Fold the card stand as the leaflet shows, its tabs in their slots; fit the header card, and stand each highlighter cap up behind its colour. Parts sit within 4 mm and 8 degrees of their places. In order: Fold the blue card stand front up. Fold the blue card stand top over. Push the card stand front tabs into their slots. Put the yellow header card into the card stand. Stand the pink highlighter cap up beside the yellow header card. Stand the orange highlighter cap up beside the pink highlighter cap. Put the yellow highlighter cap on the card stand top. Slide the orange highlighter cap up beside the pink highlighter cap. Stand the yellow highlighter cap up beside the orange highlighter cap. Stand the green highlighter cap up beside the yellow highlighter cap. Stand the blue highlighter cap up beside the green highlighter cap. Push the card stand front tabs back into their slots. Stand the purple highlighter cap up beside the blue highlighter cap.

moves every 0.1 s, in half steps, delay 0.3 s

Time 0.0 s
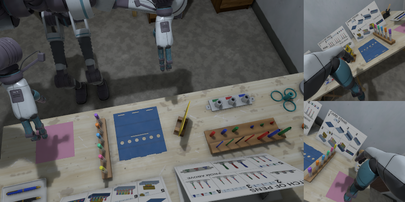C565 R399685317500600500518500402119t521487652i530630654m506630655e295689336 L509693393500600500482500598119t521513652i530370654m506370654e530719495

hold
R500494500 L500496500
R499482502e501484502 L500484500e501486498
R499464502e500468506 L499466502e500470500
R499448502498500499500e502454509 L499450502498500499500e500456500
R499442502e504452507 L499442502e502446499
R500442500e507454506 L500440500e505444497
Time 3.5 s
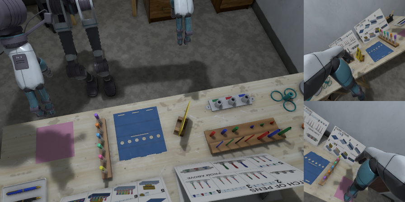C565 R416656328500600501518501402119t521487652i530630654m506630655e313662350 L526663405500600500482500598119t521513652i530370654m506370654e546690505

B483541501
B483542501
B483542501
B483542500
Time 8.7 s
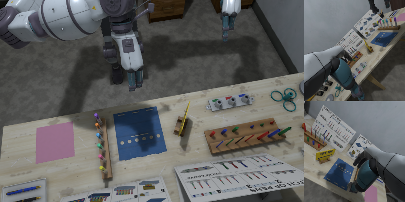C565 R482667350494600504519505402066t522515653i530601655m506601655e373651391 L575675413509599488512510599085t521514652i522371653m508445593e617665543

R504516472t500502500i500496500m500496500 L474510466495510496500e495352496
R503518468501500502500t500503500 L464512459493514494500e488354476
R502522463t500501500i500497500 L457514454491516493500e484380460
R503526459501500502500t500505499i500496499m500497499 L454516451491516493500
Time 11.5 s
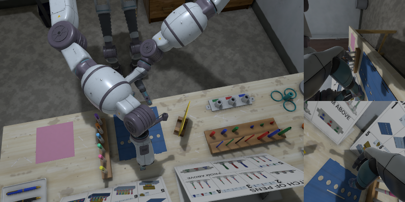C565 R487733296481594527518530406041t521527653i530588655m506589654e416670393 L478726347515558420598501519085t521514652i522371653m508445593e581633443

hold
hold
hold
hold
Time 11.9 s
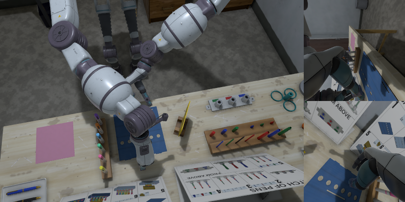C565 R487733296481595526518530406041t521527653i530588655m506589654e417670393 L478726347515558420598501519085t521514652i522371653m508445593e581634443

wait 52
R502500501 L502500501
R510500503500498500500 L507500504 B501500498
R523500509500496500500 L516500509500498500500 B503500494
R533500516500496500500 L525500513500496500500 B504500490
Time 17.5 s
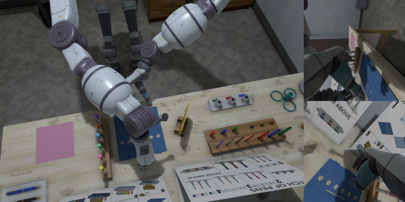C565 R487733296481595526518529406041t521527653i530588655m506589654e416670393 L478727347515558420598501519085t521514652i522371653m508445593e581634443

R544502521500494500500 L532502518500494500500 B506500486
R553502526500492500500 L540502522500494500500 B507500483
R563500528500492500500 L547500526500492500500 B508501480
R568502532500492500500e538494507 L550500529500492500500 B508501478
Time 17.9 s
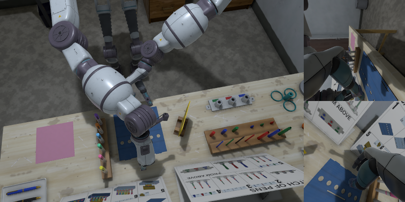C565 R488733297481595526518529406041t521527653i530588655m506589654e417670393 L479726347515558420598501518085t521514652i522371653m508445593e582634442

R573500535500492500500 L554500530500490500500 B509501477
R573498535500490500500 L556500530501490498500 B510501477
R573500535501490498500 L556500530501490498500 B510501477
R572502533500490500500 L554500530500490500500 B509500477
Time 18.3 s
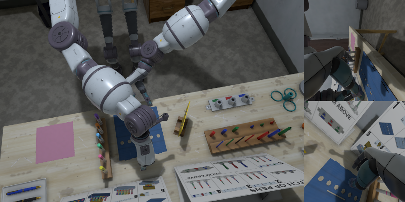C565 R488733297480595526518529406041t521527653i530588655m506589654e416670392 L478727347514557419598501518085t521514652i522371653m508445593e584634438

R568502532500492500500 L550500529500490500500 B509500478
R560498530500492500500 L545500525500492500500 B508500480
R551498525500494500500 L538500521500494500500 B507501483
R542500520502494501500 L533502516500494500500 B505501486
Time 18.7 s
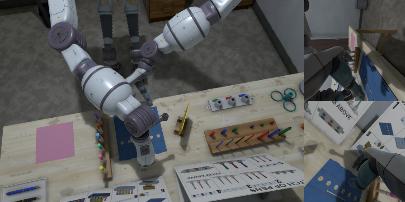C565 R488733296481595526519529406041t521527653i530588655m506589654e416670392 L479727347515557419598501519085t521514652i522371653m508445593e586634434

R533500516 L523498513 B504501490
R518500509500498500500 L514498510500498500500 B503500494
hold
hold
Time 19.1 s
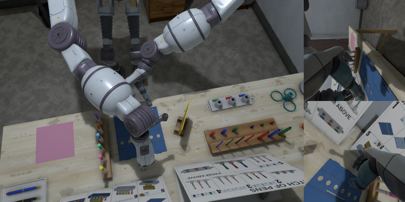C565 R487733296481595526518530406041t521527653i530588655m506589654e416671392 L478727347514557419598501518085t521514652i522371653m508445593e588635430

hold
L502500501
hold
hold
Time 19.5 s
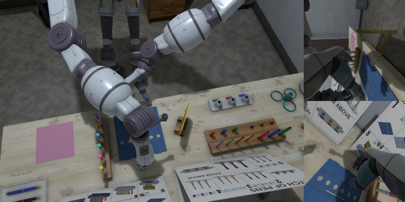C565 R487733296481595526518529406041t521527653i530588655m506589654e415671392 L478726347514557419598501518085t521514652i522371653m508445593e588635430

hold
hold
hold
hold
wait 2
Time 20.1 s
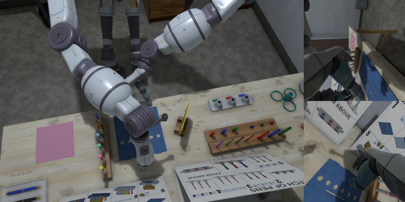C565 R487733296481595526518529406041t521527653i530588655m506589654e415671392 L478726347514557419598501518085t521514652i522371653m508445593e588635430

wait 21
L503508482
L507520460
L513532433
L515540417
L518544407
R500502500 L519546410
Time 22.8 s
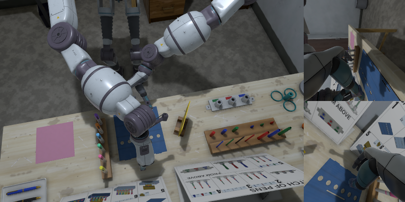C565 R487733296481595526518529406041t521527653i530588655m506589654e415671392 L479729342514557419598501518085t521514652i522371653m508445593e587636429

R501516502e498500499 L516544428500500500500
R500530506e494500498 L510540449
R500540508e492500498 L505540474
R497536510e488500499 L501536490
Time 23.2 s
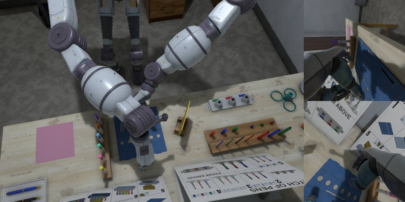C565 R487734296481595526518529406041t521527653i530588655m506589654e415671392 L483738324514558420598501518085t521514652i522371653m508445593e583642423

R497524512e482502497 L502534501
R496508515 L501530502
R496504515 L502528501
R497502512 Lt507500501i504500501
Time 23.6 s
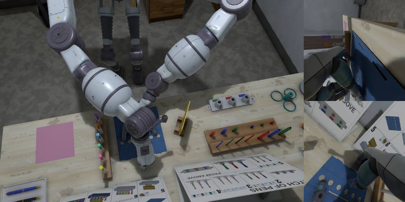C565 R487741298480595526518529406041t521527653i530588655m506589654e414671392 L483745319515558420598501518086t519514652i521371652m508445593e580648420

R498504506 Lt509499501
R499506502i500495499 Lt511499501i506500501
Ri500493499 Lt512499502i507500501
Ri500492499 Lt513499502i508500501
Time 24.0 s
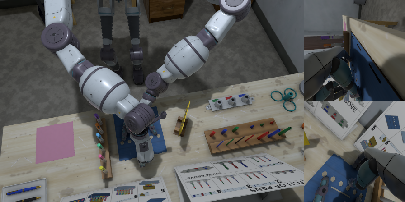C565 R487740301481595525518528406043t521527653i530593655m506589654e409671391 L483746320514557419598501518086t515514651i517371652m508445593e580651421

Ri500491499 Lt514499502i508500501
Ri500490498 Lt515499502i509500501
Ri500489498 Lt516498502i509500501
R499504502i500488498 Lt516498501i509502501
R499498504 Lt516498502i509503502
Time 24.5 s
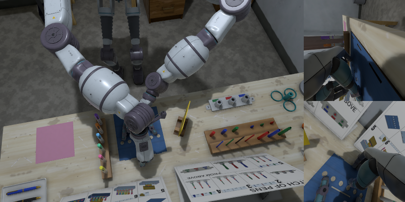C565 R487740301481595525518528406043t521527653i530593655m506589654e409672391 L483746320514556419598501518086t516514651i519371652m508445593e580651420

R498492506i500487498 Lt517498501i509505502
R498486506i500485497 Lt517497502i509508504
R498484508i500483497 Li508509504
R497482510i500481497 Lt517496502i508510504
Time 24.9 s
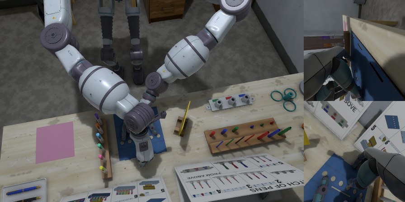C565 R487740301481595525518528406043t521527653i530594655m506589654e408671391 L483745319514556419598501518087t518515651i520370652m508445593e580651420

R497484512i500480496 Lt517495502i508510503
R498484514i499478496 Lt517494502i508510503
R498488516i499477495 Lt517494502i508511503
R498494516i499476495 Lt517493502
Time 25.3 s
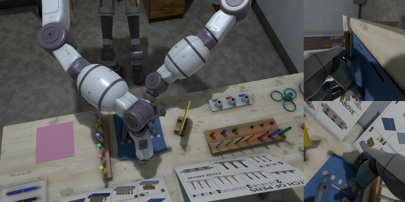C565 R486736302481595524518528406044t521527653i530595656m506589654e406670390 L483745319514556418598501518087t520516651i521372653m508445593e580651421

R496502513i500475494 Li508513504
R497508510i500476494 Lt517492503i508514504
R498502506i499477494 Lt518491503i508515504
R499484502 Lt516490503
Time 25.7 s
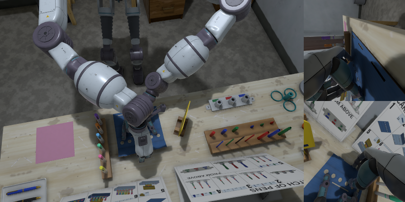C565 R486732304482595524518527405043t521527653i530593655m506589654e403669390 L483745319514556418598501518087t521517651i522373653m508445593e580651420

R501478488i499488497 Lt516490503i507514504
R508484459i500510503e547474503 Lt516489503
R512514449i501517505
R513544456i501516504 Lt515488504
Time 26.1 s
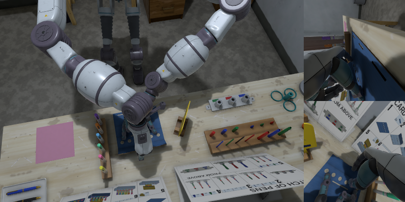C565 R486730306481595525518528406032t521527653i529571650m506589654e402668389 L483745320514556418598501518087t522517651i522374654m508445593e580651420

R508562471i500509502
R502562484 Lt515487504
R500546492 Li506514504
R501530496
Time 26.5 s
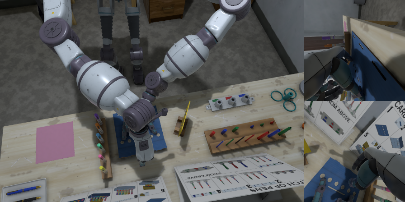C565 R487730299481595526518530406039t521528653i530584654m506589654e412666390 L483745320514556418598501518086t522516651i522373654m508445593e580650420

R502512494 Lt515487504
hold
Lt515487504
Lt515486504
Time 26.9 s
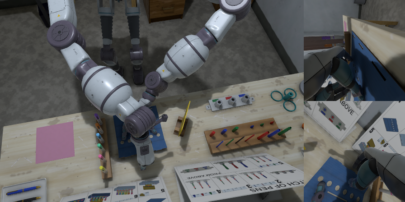C565 R487738298481595526518529406041t521527653i529588655m506589654e415670392 L483745320515556419598501518085t522515651i522373654m508445593e580650420

hold
R502508494
R503510490
R503512490
Li505514504
Lt514485504
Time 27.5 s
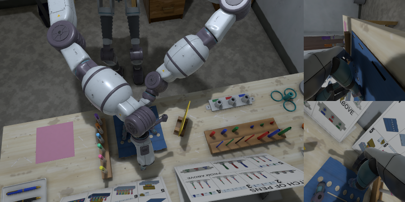C565 R487738297481595526518529406041t521527653i529588655m506589654e415670392 L483745320515556419598501518085t522515652i522373654m508445593e580650420

hold
hold
R500506506500498500500 Li506514503
R497506518
R495498526498498499500 Li506513503
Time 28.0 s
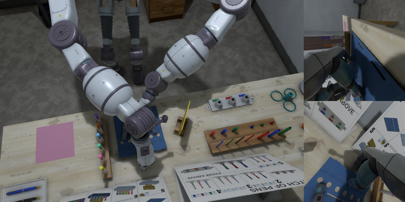C565 R488739297481595526518529406041t521527653i529588655m506589654e417670392 L483745320515556419598501518085t521514652i522373654m508445593e580650420

R493488523e446494493 Li506514504
R495482526498500499500
R494486529498500499500 Lt515485504i506514504
R493490533i500497499
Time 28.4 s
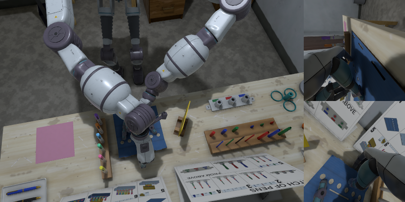C565 R487739300481595524519528406041t521527653i529588655m506589654e410671391 L483745320515556419598501518085t521514652i522373653m508445593e580650420

R491496533m500498500
R493500531i501496500 Lt515484504
R495504524m500497500
R499510502500500500500m500497500
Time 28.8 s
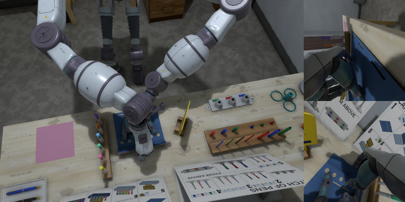C565 R486734307481596521520525405043t521527653i529590655m506591654e399670390 L483745320515556419598501518084t521514652i522373654m508445593e580650420

R505516476494500498500m500497500
R509524463490500497500
R509528461487500496500i499498499e506506502 L505528497
R507532467485500496500 L505516497
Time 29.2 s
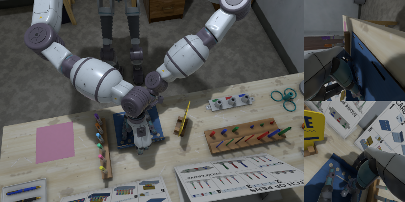C565 R485733311481596521520524405041t521527653i530588655m506588655e394671390 L483745320515556419598501518084t521514652i522373654m508445593e580650420

R503528474485500496500i500501500 L505500495
R502520484488500497500m500500499 L503488497
Rm500501500 L501482498i503509502
Ri500501500 L498482499t507492501i502503500
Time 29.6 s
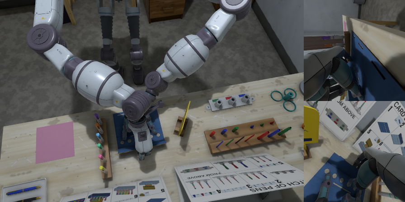C565 R486737305483598512520516403039t521527653i530586654m506587655e396672390 L483744320515556419598500518082t522513652i522375654m508445593e580649420

Rm500501500 L499484504t502498500i496488497
Rm500501500 L493490523t495506499i495484496
L489498545t489512497i495487496
R500502500 L486506563500498500500t489511497
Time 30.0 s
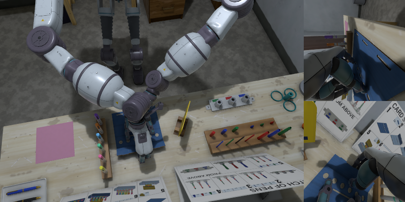C565 R487740303485599507520510403040t521527653i530587654m506587655e394674390 L484741319515557419598500518063t534500655i527387657m508445593e580645420

L485510566t493508498
L491522547500498500500t497504499
L496534522i500499500
L499538504
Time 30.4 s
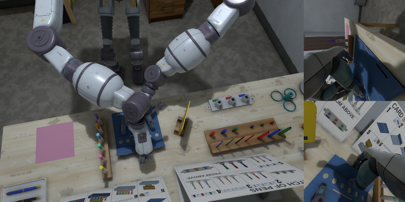C565 R487740303485599507520510403041t521527653i530588654m506588654e394674390 L482740327515557420598501519081t525510653i522372653m508445593e582645423

L498534499
L500524500
hold
Lt507498501i504500501
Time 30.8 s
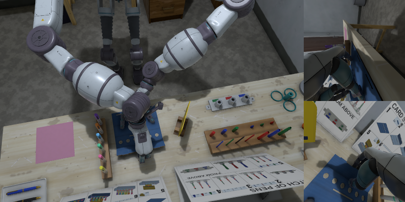C565 R487740303485599507520510403041t521527653i530588654m506588654e394674390 L481745333516557420598500519086t520514651i521370652m508445593e583649423

Lt509498501i505500501
Lt510498502i506500501
Lt511498502i507500501
Lt512497502
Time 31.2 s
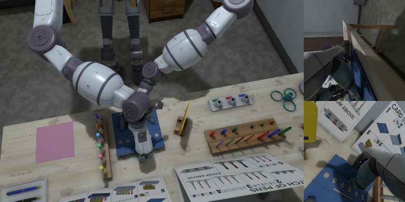C565 R487739303485599507520510403041t521527653i530588654m506588654e394674390 L481746333516557419598501520086t515515651i518371652m508445593e583650423

R499500498 Lt512497502i507500501
Lt513497502i507500501
hold
R501504498 Lt513496502i507500501
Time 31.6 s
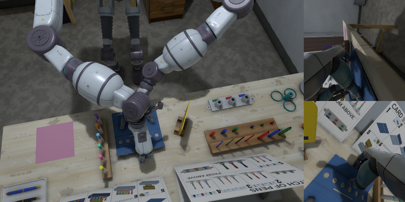C565 R486739303485599507520510403041t521527653i530588654m506588654e394674390 L480746333516557419598501520086t517515651i519371653m508445593e583650423

Lt514496502
Lt514496502i507500501
R496500499 Lt514496502
R487494501502502501500 Lt515496502
R483490508496502501500 Li507500501
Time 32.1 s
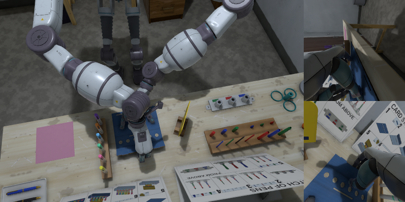C565 R486739303485599507520510403041t521527653i530588654m506588654e394674390 L481745333516556419598501520086t519515651i521370653m508445593e583650423

R487496517480502496500
R490502528471500494500 Lt515495502
R492506535467500493500e431514507 Lt516495502
R493502538474500495500e448508506
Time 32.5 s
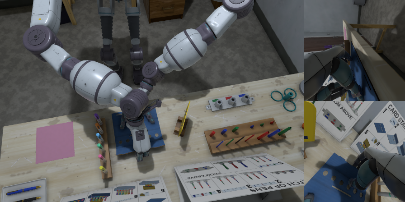C565 R484737305485599505519508402041t521527653i530588654m506589655e391673390 L481745333516556419598501520086t520515651i521370653m508445593e583650423

R493502538490500497500m500498499e463502504
R492500535508500502500 Lt516495502
R492504535522500504500m500497499
R493510533527500506500
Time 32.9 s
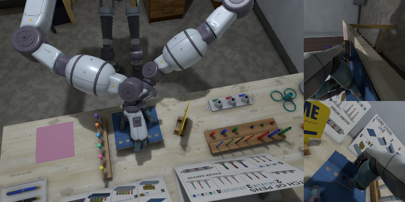C565 R483737311489598484519487403042t521527653i530589655m506590655e379675391 L481745333516556419598501519086t520514652i522370653m508445593e583650423

R494520527529500506500i499497500m500496500 Li507501501
R496528522527500506500i499496500 Lt517494502
R498530516526500505500i500495499m500495499
R498518506522500504500i500494499
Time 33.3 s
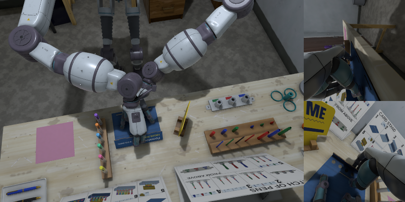C565 R481737319487599497519500402043t521527653i530591655m506590655e376675391 L481745333516556419598500519086t520514652i522370653m508445593e583650423

R504498487i500493499m500501500e524486494
R507480467510500503500i500495500
R510472451512500503500
R512482443517500505500m500501500 Lt516493502i506499500
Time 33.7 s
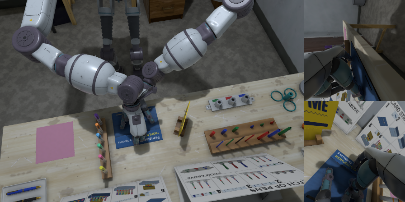C565 R480740322484598512519515403040t521527653i529588654m506586654e379676391 L481745333516556419598500519086t521515651i522371653m508445593e583649423

R515498442526500505500i501501500
R517512449529500506500i501502500
R519522462529500506500i500503500 Lt517492502
R517524478522500504500
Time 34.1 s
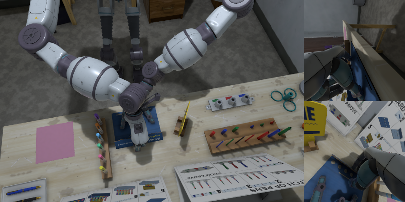C565 R482735314481596521519524405039t521527653i529585654m506588654e388671390 L480745333516556419598500519086t521515651i522371653m508445593e583649423

R510516488510500503500
Ri500501500 Li506498500
Lt517491502
Lt517491503
